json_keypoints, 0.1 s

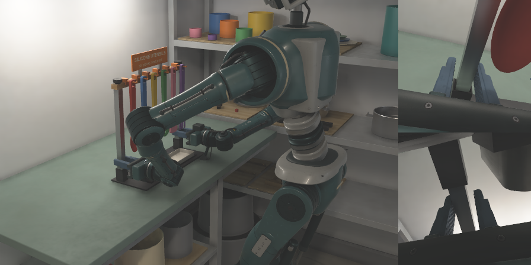R 527 -110 82, 100 1 0, -1 100 -1, 28. L 519 233 81, 100 0 0, 0 -100 0, 27. Base. Camera -474 1318 694, 50 -80 -33, -85 -53 0
{"right": {"points": [406.6, -110.9, 82.3, 526.8, -134.2, 82.1, 526.5, -86.3, 81.7]}, "left": {"points": [398.6, 233.4, 80.8, 518.5, 209.6, 81.3, 518.6, 256.9, 81.1]}, "base": [0.0, 0.0, 0.000]}

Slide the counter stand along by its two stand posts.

{"right": {"points": [405.6, -108.2, 82.7, 525.8, -139.7, 82.6, 525.4, -75.2, 82.1]}, "left": {"points": [398.9, 237.3, 80.9, 518.9, 204.7, 81.9, 518.9, 269.8, 81.4]}, "base": [0.0, 0.1, 0.000]}
